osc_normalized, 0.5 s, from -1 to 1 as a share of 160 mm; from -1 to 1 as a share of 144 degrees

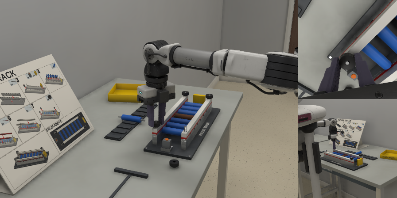R 746 38 904, 1 0 -100, -87 -49 0, 27. Base. Camera 812 1077 1354, -4 -94 -34, -100 4 -1

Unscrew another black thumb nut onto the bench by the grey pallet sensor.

[0.002, -0.006, 0.003, 0.000, 0.000, 0.440, 1.00, 0.000, 0.000, 0.000]
